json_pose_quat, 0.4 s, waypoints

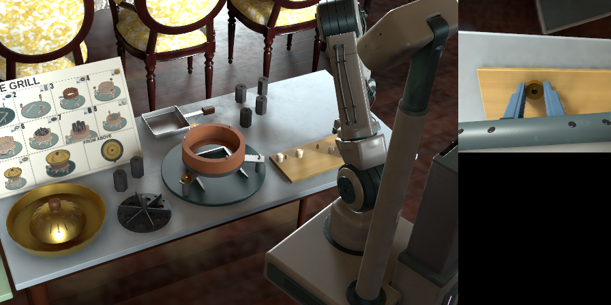R 297 -289 28, 0 0 -100, 19 98 0, 26. Base. Camera -508 1067 1259, 53 -56 -63, -71 -71 3
{"arm": {"position": [0.297, -0.289, 0.028], "rotation": [0.001, -0.094, -0.996, 0.002], "gripper": 0.026}, "base": [0.000, 0.000, 0.000]}

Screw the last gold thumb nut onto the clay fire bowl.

{"arm": {"position": [0.297, -0.289, 0.043], "gripper": 0.000}}
